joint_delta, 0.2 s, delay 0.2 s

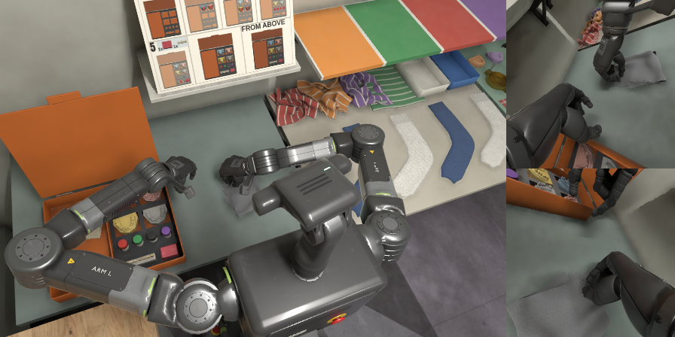R joints 79 29 -93 112 -134 58 -131, 435 15 822, 0 0 -100, 72 69 0, 3, tips 15 33 124, 16 59 125, 6 43 74, -10 40 66, -21 39 59. L joints 113 59 -117 121 81 -39 18, 434 163 906, 0 0 -100, -66 75 0, 25, tips 15 -19 124, 16 -74 126, 6 -43 74, -10 -41 66, -22 -39 60. Torso joints 251. Base. Camera -114 215 1901, 46 -23 -86, -34 -94 7

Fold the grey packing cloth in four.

R500500500500500500500497t499506500i500496500m500501500r500500500l500500501 L500500500500500500500499t500500501i500500500m500500500r500501501l500500500 B500500500
